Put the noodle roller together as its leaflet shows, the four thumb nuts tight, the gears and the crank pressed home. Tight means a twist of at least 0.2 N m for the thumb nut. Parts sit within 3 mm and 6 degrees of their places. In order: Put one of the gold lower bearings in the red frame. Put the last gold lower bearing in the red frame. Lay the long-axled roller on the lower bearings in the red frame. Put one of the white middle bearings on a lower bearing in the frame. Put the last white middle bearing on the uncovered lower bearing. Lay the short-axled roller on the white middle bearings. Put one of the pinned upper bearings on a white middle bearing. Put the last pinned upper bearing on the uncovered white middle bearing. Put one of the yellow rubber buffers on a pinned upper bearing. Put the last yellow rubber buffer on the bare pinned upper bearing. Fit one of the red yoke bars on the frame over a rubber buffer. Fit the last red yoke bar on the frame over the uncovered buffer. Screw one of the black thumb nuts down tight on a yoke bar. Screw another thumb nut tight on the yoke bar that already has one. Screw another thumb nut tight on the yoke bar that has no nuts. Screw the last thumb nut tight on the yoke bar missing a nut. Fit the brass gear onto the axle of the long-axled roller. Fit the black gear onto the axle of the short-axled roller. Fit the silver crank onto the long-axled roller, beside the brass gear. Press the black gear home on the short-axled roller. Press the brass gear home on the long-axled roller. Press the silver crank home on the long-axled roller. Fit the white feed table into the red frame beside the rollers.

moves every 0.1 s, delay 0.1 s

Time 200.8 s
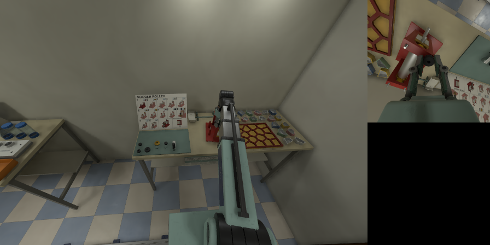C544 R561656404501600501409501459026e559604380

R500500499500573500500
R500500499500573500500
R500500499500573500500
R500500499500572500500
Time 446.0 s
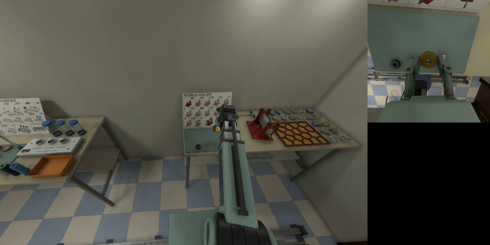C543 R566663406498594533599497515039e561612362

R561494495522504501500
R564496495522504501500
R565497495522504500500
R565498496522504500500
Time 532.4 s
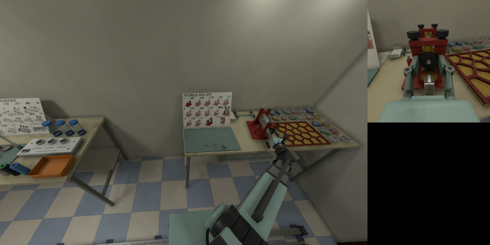C543 R663669405512500599599500488047e636662333

hold
R500500499
R499500498
R499500496
R499500495
R499500494
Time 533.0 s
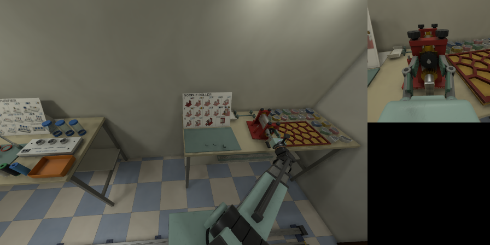C543 R663669404512500599599500488048e636662333

R499500495
R499500495
hold
R500500497
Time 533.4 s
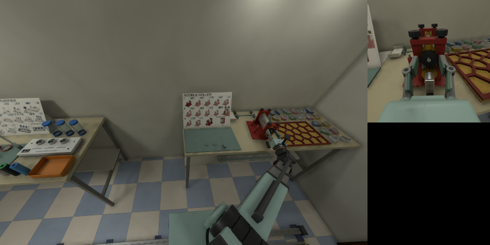C543 R663669403512500599599500488048e636662331

hold
hold
R500500500
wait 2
R500500500500500500468
hold
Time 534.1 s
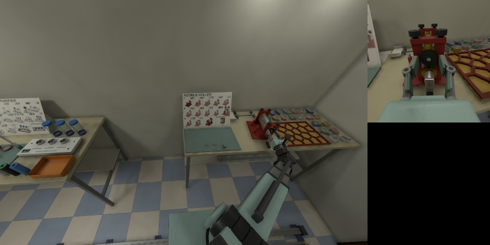C543 R663669402512500599599500488048e636662331

hold
hold
hold
hold
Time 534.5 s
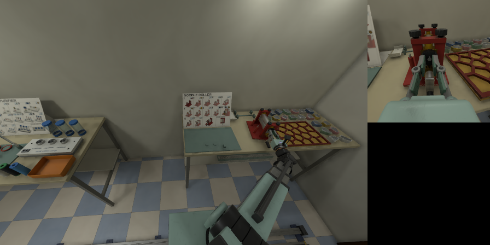C543 R663669402512500599599500488016e636662331

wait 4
R501500502
R501500503
hold
R501501504
R501501505
R502501506
R502500507
R502500508
R502500509
R502500510
R502500512
R502500513
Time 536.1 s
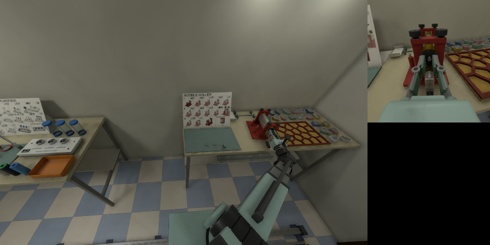C544 R665670400512500599599500488016e637663329

hold
R503500513
R503500513
R503500513
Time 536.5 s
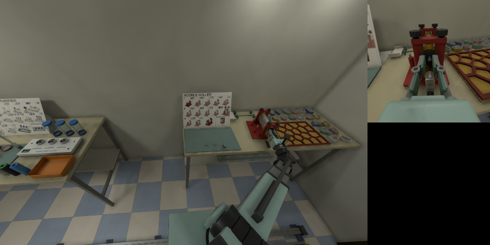C544 R665670400513500599599500487016e637663330

R502501513
hold
hold
hold
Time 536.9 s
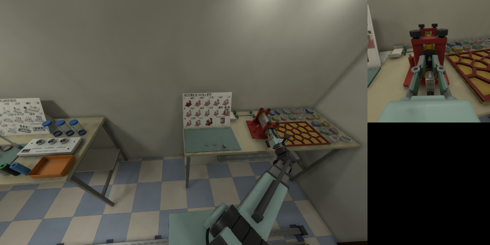C544 R665670401513500599599500487016e638663330

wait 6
R501500508
R501500507
R501500505
R501500503
R501500502
R501500501
hold
